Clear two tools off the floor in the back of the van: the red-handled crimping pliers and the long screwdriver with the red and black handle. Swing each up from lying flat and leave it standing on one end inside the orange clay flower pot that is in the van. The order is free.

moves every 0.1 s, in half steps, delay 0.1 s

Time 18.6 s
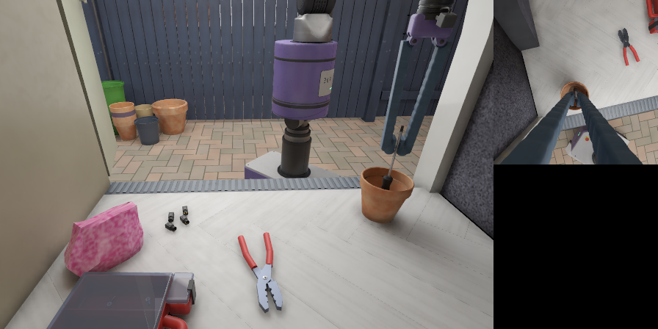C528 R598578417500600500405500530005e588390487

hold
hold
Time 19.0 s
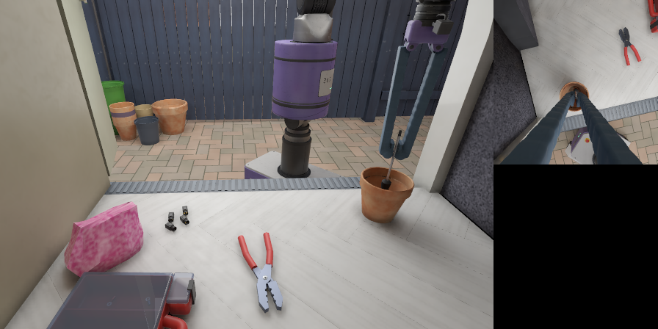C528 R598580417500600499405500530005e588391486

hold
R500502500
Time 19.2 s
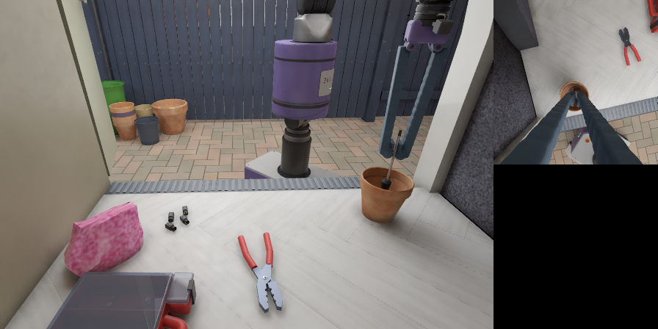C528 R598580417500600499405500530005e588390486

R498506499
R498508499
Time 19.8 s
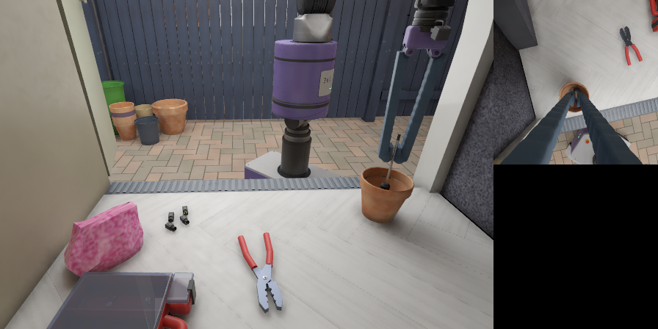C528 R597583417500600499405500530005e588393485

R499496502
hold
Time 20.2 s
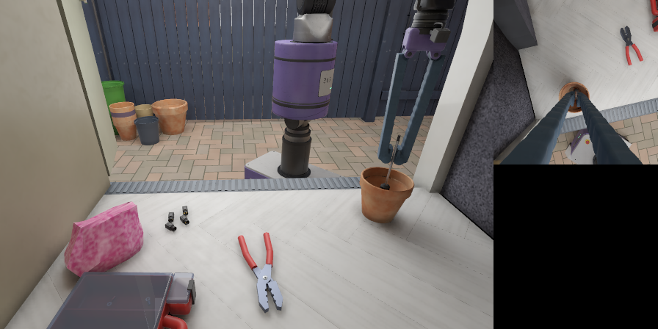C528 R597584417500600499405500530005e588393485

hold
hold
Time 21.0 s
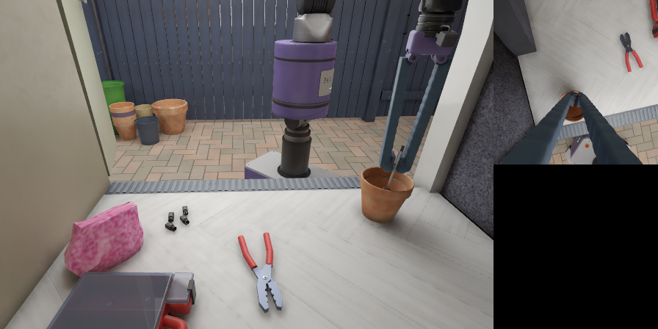C528 R594585406500600500405500530005e586400479

hold
hold
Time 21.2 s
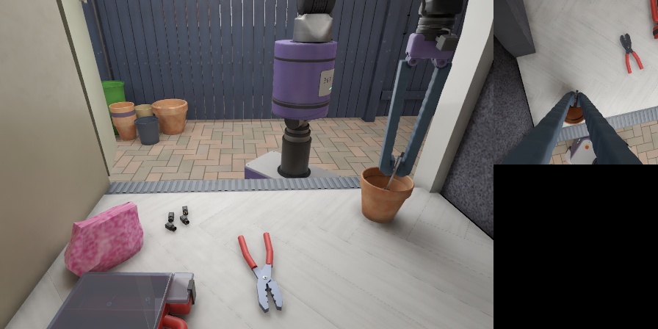C528 R594586405500600500405500530005e585401479

R500496500500500500540
hold
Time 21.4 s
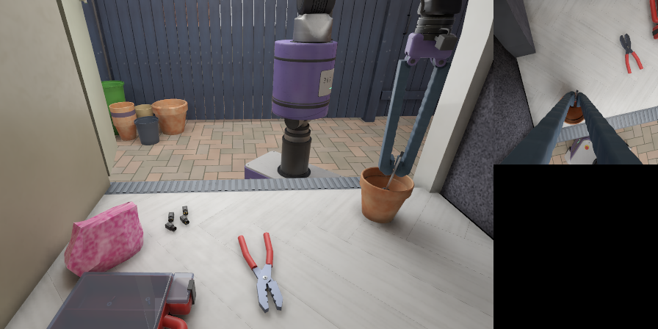C528 R594586405500600500405500530005e585400479

hold
hold
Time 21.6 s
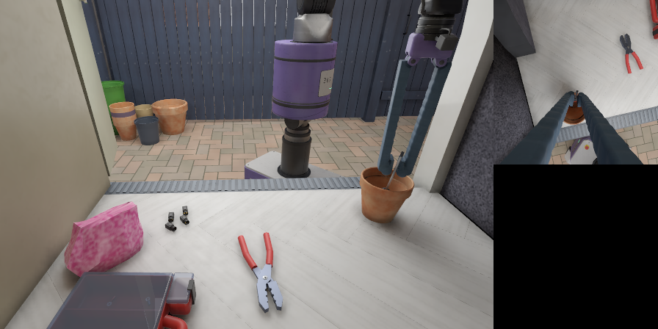C528 R594586405500600500405500530022e585401479

hold
hold
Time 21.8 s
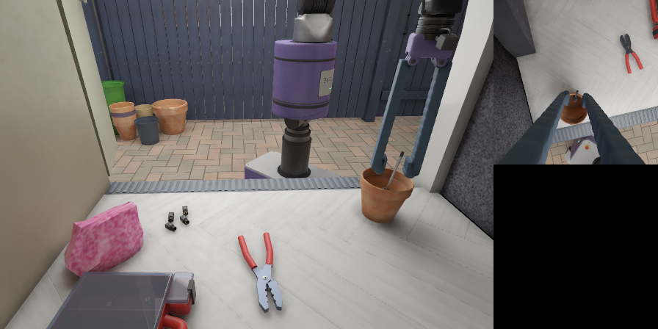C528 R594586405500600500405500530046e585401479

R498494499
R497476495
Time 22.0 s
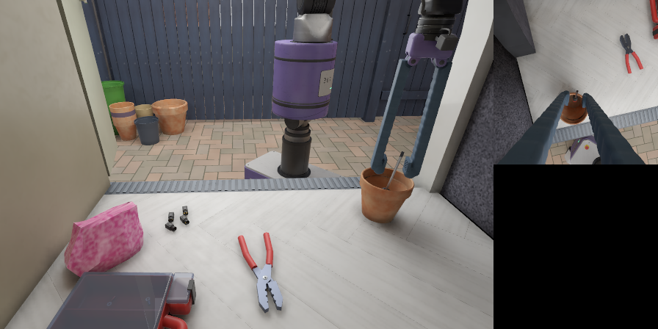C528 R594586405500600500405500530046e585401479

R495454493
R493428489
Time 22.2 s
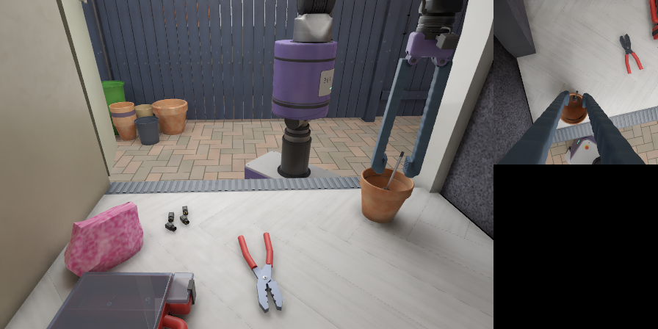C528 R593584404500600500405500530046e585400479

R493412484
R494406485
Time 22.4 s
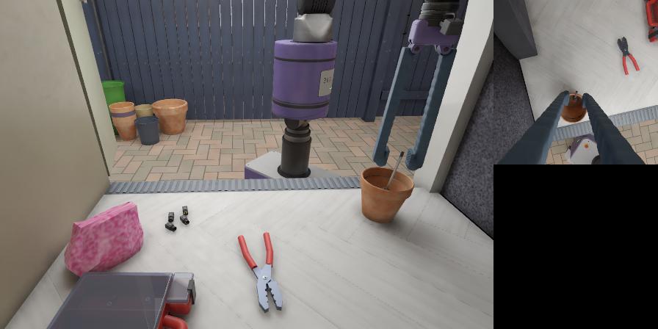C528 R593577403500600499405500530046e584396482

R496410486
R498444490
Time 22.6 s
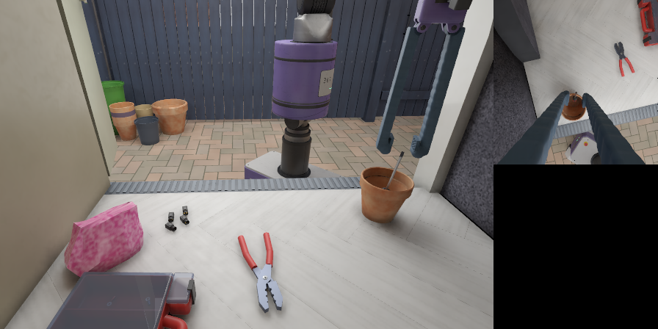C528 R592570402500600499405500530046e584392485

R498480499
hold
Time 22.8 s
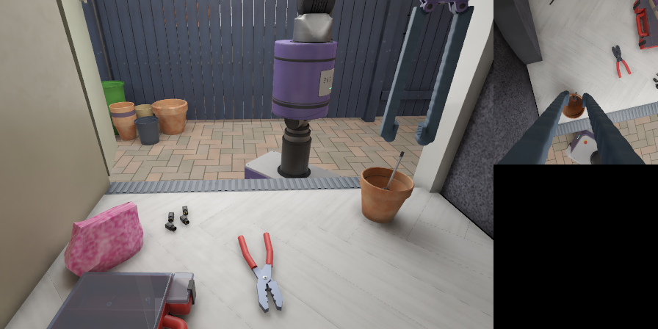C528 R592560400500600499405500530046e583389487

hold
hold
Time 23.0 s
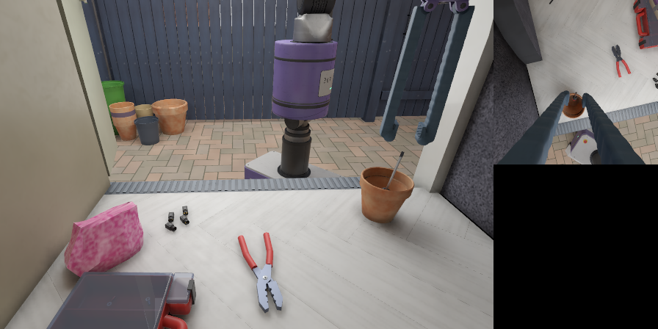C528 R592561400500600500405500530046e583389487

R500496500
R491488495
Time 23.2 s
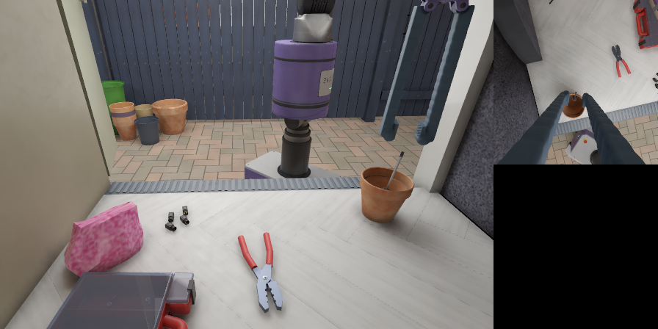C528 R592561400500600500405500530046e583389487

R476474488
R451472477500496500500
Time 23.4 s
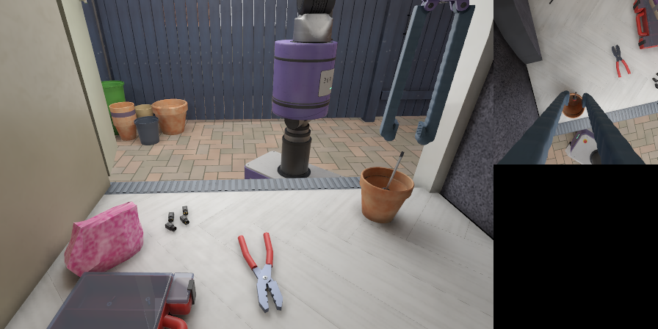C528 R591560400500600500405500530046e583389487

R424484472500490500500
R408508472500486500506
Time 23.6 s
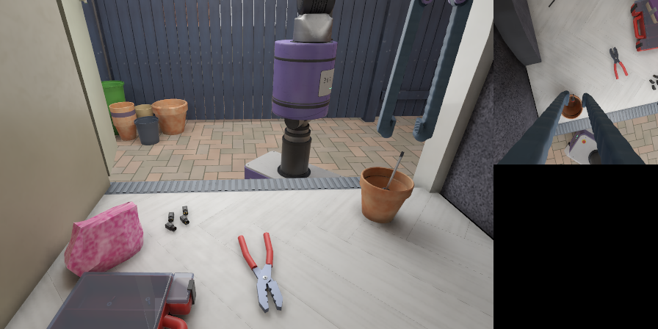C528 R587557398500600500404500529046e580389486

R409530478500484500500
R413544479499484502520
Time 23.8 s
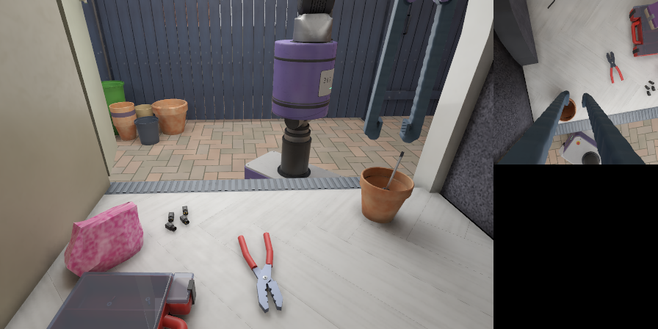C528 R577558394500600500403500524048e574392484

R416552479497486503500
R418554483497486503516
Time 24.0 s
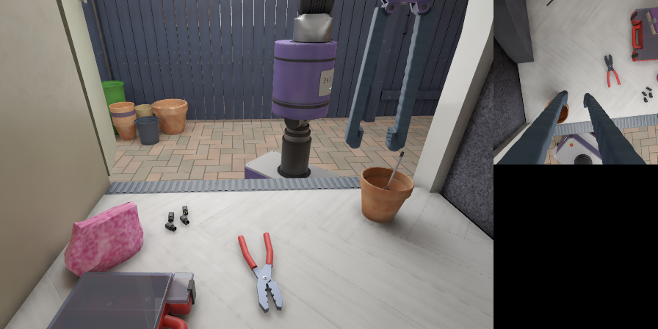C528 R568563392501600501402501518067e569396481

R418558486499486502500
R419560487497486500516
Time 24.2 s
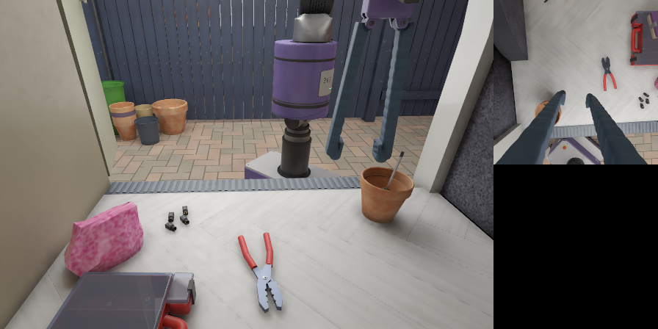C528 R561567390500600501401500514073e564401478

R420560493496488502500
R423558492497488503516
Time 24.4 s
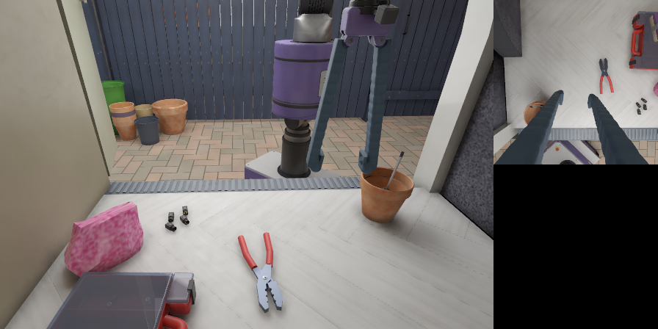C528 R550576389501600501400501507097e558407475

R424560491497486503500
R422564489499486502505
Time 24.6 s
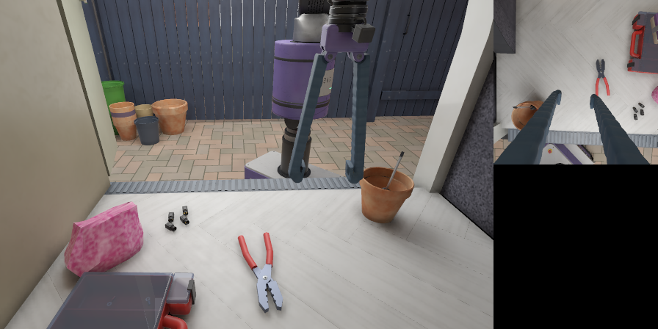C528 R542583388501600500400501503113e553412473

R421560488499488502500
R422560487496488502500
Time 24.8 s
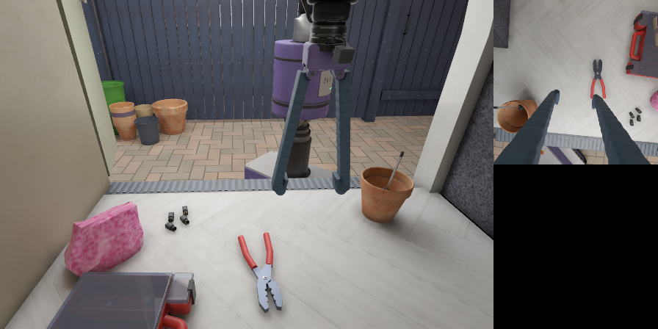C528 R533590387501600501400501497118e548418470

R425564486496488502500
R427564488497488503500
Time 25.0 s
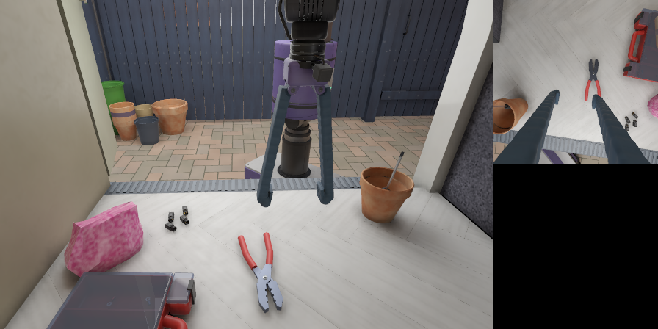C528 R525597385501600501400501492118e543426468

R427572488497488503500
R437564488497492503500
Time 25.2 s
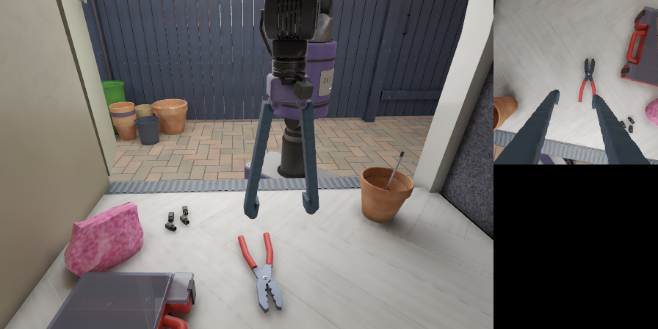C528 R517605384501600501401501488118e538434467

R450548491496496502500
R470528495
